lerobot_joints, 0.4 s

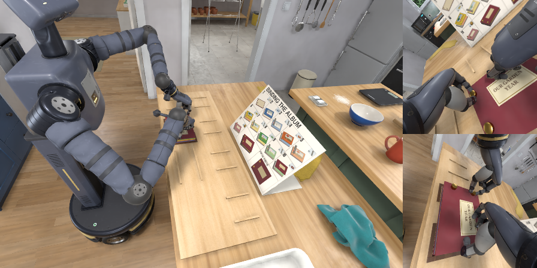R joints 44 34 -51 112 59 -72 -4, 477 -51 34, 1 0 -100, 46 89 1, 32, tips 15 14 108, 16 79 109, 6 44 75, -10 40 66, -21 39 60. L joints 96 32 -113 117 46 -68 95, 505 72 53, 0 0 -100, -100 9 0, 3, tips 15 -34 124, 15 -61 126, 6 -44 67, -10 -40 59, -21 -40 54. Torso joints 631. Base. Camera 369 -740 725, 21 68 -71, 97 -22 7
{"right_j1.pos": 43.9, "right_j2.pos": 34.0, "right_j3.pos": -51.5, "right_j4.pos": 111.6, "right_j5.pos": 59.3, "right_j6.pos": -71.9, "right_j7.pos": -3.6, "right_grip.pos": 33, "right_thumb_x.pos": 15.5, "right_thumb_y.pos": 14.4, "right_thumb_z.pos": 107.9, "right_index_x.pos": 15.5, "right_index_y.pos": 79.2, "right_index_z.pos": 108.9, "right_middle_x.pos": 6.4, "right_middle_y.pos": 43.8, "right_middle_z.pos": 74.7, "right_ring_x.pos": -9.5, "right_ring_y.pos": 40.5, "right_ring_z.pos": 66.2, "right_little_x.pos": -20.8, "right_little_y.pos": 39.4, "right_little_z.pos": 59.7, "left_j1.pos": 96.5, "left_j2.pos": 31.6, "left_j3.pos": -113.5, "left_j4.pos": 117.3, "left_j5.pos": 46.0, "left_j6.pos": -68.3, "left_j7.pos": 95.1, "left_grip.pos": 3, "left_thumb_x.pos": 15.1, "left_thumb_y.pos": -33.9, "left_thumb_z.pos": 124.1, "left_index_x.pos": 15.4, "left_index_y.pos": -60.6, "left_index_z.pos": 125.6, "left_middle_x.pos": 6.3, "left_middle_y.pos": -43.7, "left_middle_z.pos": 66.8, "left_ring_x.pos": -9.6, "left_ring_y.pos": -40.1, "left_ring_z.pos": 59.0, "left_little_x.pos": -21.4, "left_little_y.pos": -40.1, "left_little_z.pos": 53.5, "t1.pos": 631.2, "forward.pos": 0.0, "left.pos": 0.0, "turn_left.pos": 0.0}

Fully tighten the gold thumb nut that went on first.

{"right_j1.pos": 43.5, "right_j2.pos": 34.1, "right_j3.pos": -51.7, "right_j4.pos": 111.1, "right_j5.pos": 59.2, "right_j6.pos": -71.7, "right_j7.pos": -3.9, "right_grip.pos": 35, "right_thumb_x.pos": 15.6, "right_thumb_y.pos": 12.6, "right_thumb_z.pos": 109.0, "right_index_x.pos": 14.5, "right_index_y.pos": 80.2, "right_index_z.pos": 110.0, "right_middle_x.pos": 5.5, "right_middle_y.pos": 43.8, "right_middle_z.pos": 74.2, "right_ring_x.pos": -9.7, "right_ring_y.pos": 39.7, "right_ring_z.pos": 66.1, "right_little_x.pos": -20.5, "right_little_y.pos": 39.4, "right_little_z.pos": 59.7, "left_j1.pos": 96.6, "left_j2.pos": 32.4, "left_j3.pos": -113.6, "left_j4.pos": 117.1, "left_j5.pos": 45.9, "left_j6.pos": -66.1, "left_j7.pos": 92.8, "left_grip.pos": 0, "left_thumb_x.pos": 16.0, "left_thumb_y.pos": -45.6, "left_thumb_z.pos": 121.2, "left_index_x.pos": 17.4, "left_index_y.pos": -49.2, "left_index_z.pos": 122.4, "left_middle_x.pos": 6.3, "left_middle_y.pos": -43.7, "left_middle_z.pos": 63.8, "left_ring_x.pos": -9.6, "left_ring_y.pos": -41.1, "left_ring_z.pos": 57.1, "left_little_x.pos": -21.4, "left_little_y.pos": -41.3, "left_little_z.pos": 51.2, "t1.pos": 630.8, "forward.pos": -0.1, "left.pos": 0.0, "turn_left.pos": 0.0}
